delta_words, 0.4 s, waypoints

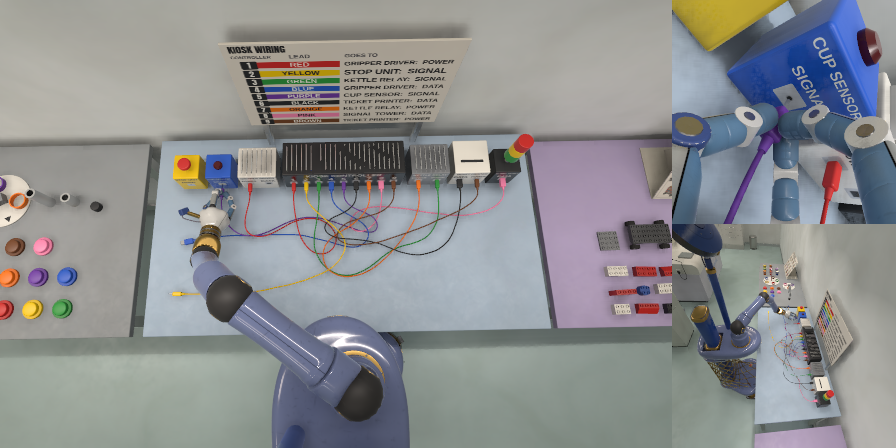R -370 1209 421, 0 41 91, 88 -44 20, 5, tips 0 -13 145, 4 2 141, -11 8 145. Base. Camera 1264, 0 97 26, 100 0 0

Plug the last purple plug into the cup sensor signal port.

R left 1 away 11 tipaway 0 close 5t500508496i499499500m506490495 B500500500
